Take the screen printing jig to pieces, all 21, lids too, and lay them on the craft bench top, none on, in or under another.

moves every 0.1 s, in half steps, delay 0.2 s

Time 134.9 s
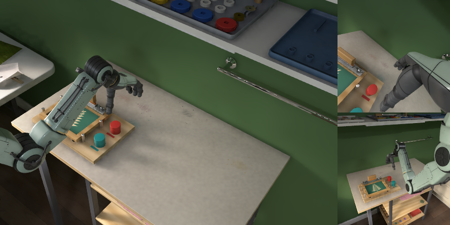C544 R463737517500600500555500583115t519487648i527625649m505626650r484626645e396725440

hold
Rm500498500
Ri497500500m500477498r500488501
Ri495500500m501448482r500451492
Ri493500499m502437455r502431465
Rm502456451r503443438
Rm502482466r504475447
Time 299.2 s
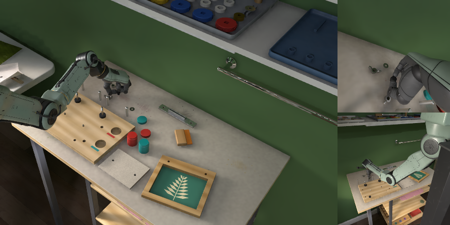C544 R454781577503600500592497539005t523538628i524571631m508554576r487552567e398721480

hold
hold
Rt500502500i500498499
Rt500501500i500499500
R500498500t500499500i500501500
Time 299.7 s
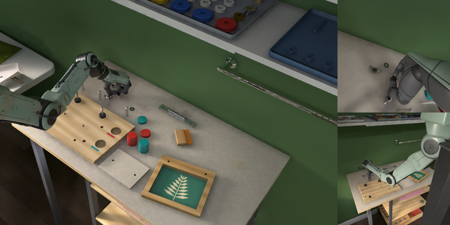C544 R454782577504600501592496539005t523538628i524571631m508554576r487552567e398721480

hold
Rt500499499i500501499
R500496500t500499500i500501500
R498474499t500495500i499505500
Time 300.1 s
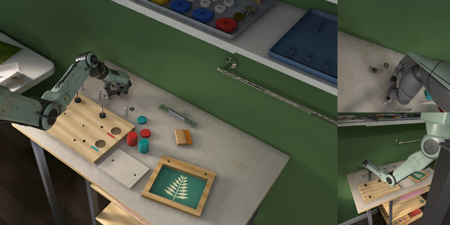C544 R454782578504600501592496539007t522537628i524572631m508554576r487552567e398721480

R494454494500498500500t500494501i499507500m500499506r500498505
R473448479500494500500t500497501m500499507r500497508
R453454464500490500500m500500507r500497508
R437460453500486500500t500502500m500500507r500499506
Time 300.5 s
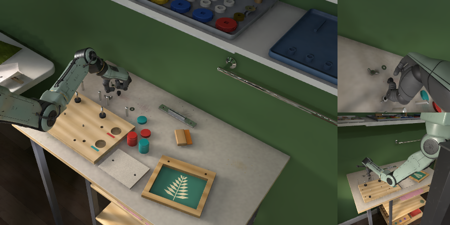C544 R451773576504600501591496541016t522531629i523579631m508553581r487550572e397724477

R423470444499482502500m500500506r500500504
R416480440497482501500r500500503
R417488438497482501500m500500502
R417492438497480501500
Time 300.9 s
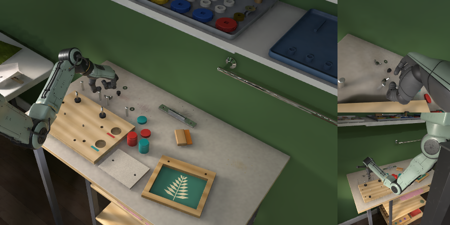C544 R437767566504600502586496550014t522533629i523580631m508553588r487549579e391731466

R416494435497480501500
R415498437497482501500
R414502439499482502500
R414504441499480502500
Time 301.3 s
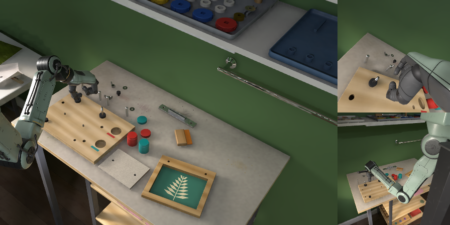C544 R419764552504600503578496562014t522533629i523580631m508553589r487549580e384738450

R412506441497480501500
R412510441497482501500
R412516439497482501500
R425524445499484502500
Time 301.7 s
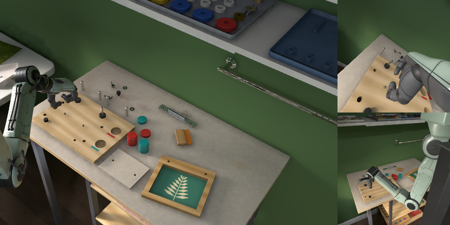C544 R399765539504600503569495573014t522533629i523580631m508553589r487549580e379742434

R444530457499488502500
R468528475497492501500
R488522492
R498516499
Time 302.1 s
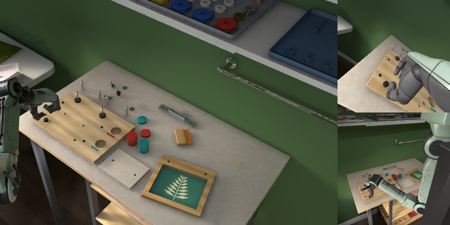C544 R385770528504600503560495579014t522533629i523580631m508553589r487549580e378743420

R499508502499500502500
hold
hold
R500502500
